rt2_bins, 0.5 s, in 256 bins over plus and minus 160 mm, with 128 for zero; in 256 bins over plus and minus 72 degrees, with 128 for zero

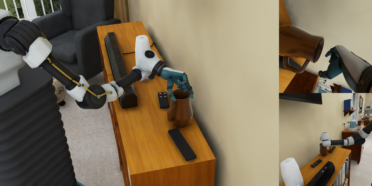R 401 -593 176, -60 -62 -51, 72 -69 0, 39, tips 15 10 124, 15 84 126, 6 44 74, -10 40 66, -22 40 59. Camera -658 -1167 983, 67 50 -54, 56 -82 -7

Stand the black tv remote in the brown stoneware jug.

0 62 80 94 138 118 134 148 128 128 128 128 128 128 128 128 128 128 128 128 128 128 128
